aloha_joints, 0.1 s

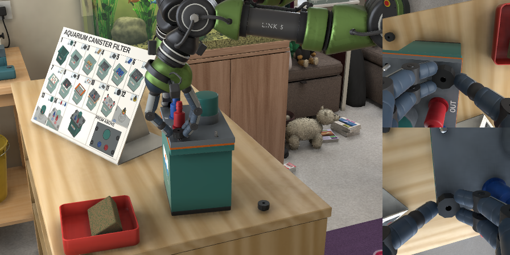R joints -15 42 47 -33 -89 -81, 727 -94 210, 4 14 -99, -15 98 13, 17, tips 0 -17 143, 12 17 145, -12 17 146. L joints -13 32 65 -6 -63 -163, 714 82 212, -11 -6 -99, 99 3 -12, 18, tips 0 17 144, 12 -18 147, -12 -18 147. Torso joints 845. Base. Camera 736 1124 672, -4 -91 -40, -100 6 -2
[-0.223, 0.557, 1.136, -0.111, -1.096, -2.842, 0.14, 0.000, 0.017, 0.144, 0.012, -0.018, 0.147, -0.012, -0.018, 0.147, -0.269, 0.739, 0.817, -0.576, -1.559, -1.416, 0.14, 0.000, -0.017, 0.143, 0.012, 0.017, 0.145, -0.012, 0.017, 0.146, 0.845, 0.000, 0.000, 0.000]

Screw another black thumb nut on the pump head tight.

[-0.252, 0.570, 1.114, -0.350, -1.198, -2.374, 0.21, 0.000, 0.024, 0.144, 0.012, -0.024, 0.146, -0.012, -0.025, 0.146, -0.263, 0.693, 0.903, -0.563, -1.448, -1.647, 0.17, 0.000, -0.019, 0.143, 0.012, 0.021, 0.145, -0.012, 0.021, 0.146, 0.845, 0.000, 0.000, 0.000]
